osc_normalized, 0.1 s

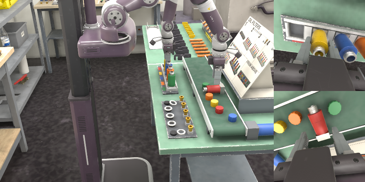R 528 -155 994, -1 0 -100, 14 99 0, 60. L 336 194 941, 1 0 -100, -1 -100 0, 40. Base. Camera 118 -1517 1683, 2 88 -47, 100 -4 -4

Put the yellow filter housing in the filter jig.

[-0.004, 0.003, -0.074, 0.000, 0.000, 0.000, -0.28, 0.000, 0.000, 0.000, 0.000, 0.000, 0.000, 0.37, 0.000, 0.000, 0.000]
